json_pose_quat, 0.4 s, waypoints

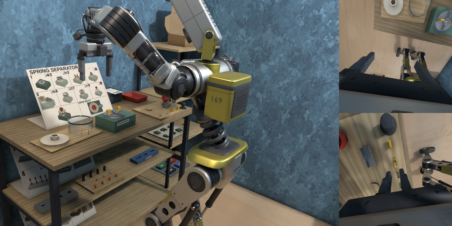R 430 -315 85, 0 0 -100, -100 -1 0, 22. L 320 326 332, 0 0 -100, 0 -100 0, 110. Base. Camera -536 1004 573, 56 -76 -33, -79 -61 8
{"right": {"position": [0.430, -0.315, 0.085], "rotation": [0.001, -0.712, 0.702, 0.000], "gripper": 0.022}, "left": {"position": [0.320, 0.326, 0.332], "rotation": [0.000, 1.000, 0.000, 0.000], "gripper": 0.110}, "base": [0.000, 0.000, 0.000]}

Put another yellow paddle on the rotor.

{"right": {"position": [0.429, -0.324, 0.036], "rotation": [0.002, -0.710, 0.704, -0.002], "gripper": 0.025}, "left": {"position": [0.321, 0.326, 0.332]}}
